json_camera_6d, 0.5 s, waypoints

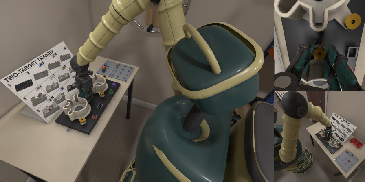R -299 28 867, -9 70 70, 81 47 -36, 30. Base. Camera 737, 9 -70 -70
{"arm": {"position": [-0.299, 0.028, 0.867], "rotation": [0.585, -0.535, 0.610, 0.806, 0.468, -0.362], "gripper": 0.030}, "base": [0.000, 0.000, 0.000]}

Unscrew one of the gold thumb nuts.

{"arm": {"position": [-0.299, 0.028, 0.866], "rotation": [0.844, -0.319, 0.431, 0.528, 0.633, -0.566], "gripper": 0.030}, "base": [0.000, 0.000, 0.000]}
